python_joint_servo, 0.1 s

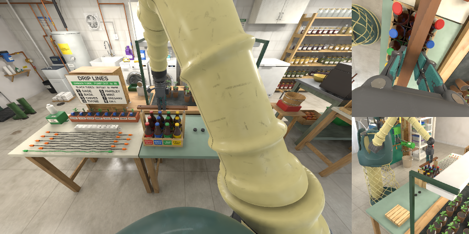R joints 146 -10 -11 101 18 -48 102, 755 -244 1087, 0 -1 -100, 88 -47 1, 29. Torso joints 654. Base. Camera 128 -38 1515, 70 -34 -62, -44 -90 0
arm.servo_j([2.556, -0.167, -0.194, 1.761, 0.318, -0.840, 1.775])
arm.gripper.move(0.029)
torso.move(0.654)
base.move(0.000, 0.000, 0.000)

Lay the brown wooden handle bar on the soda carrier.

arm.servo_j([2.552, -0.168, -0.191, 1.764, 0.319, -0.832, 1.772])
arm.gripper.move(0.000)
